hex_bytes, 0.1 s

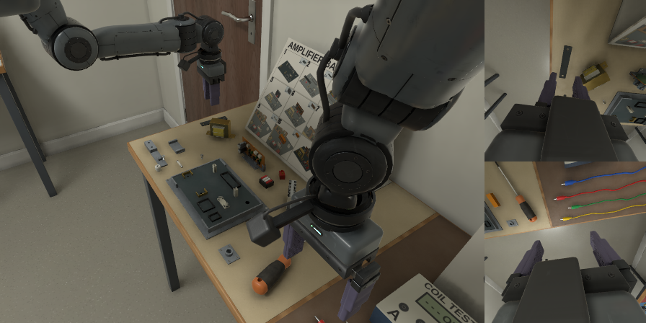R 101 401 260, 0 100 0, 55 0 -84, 94. L -95 541 980, -1 100 0, 47 0 -88, 34. Base. Camera 630, 0 63 78, 100 0 0

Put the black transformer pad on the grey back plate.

8008008008008008000008067FA8E9800800800A26800800800
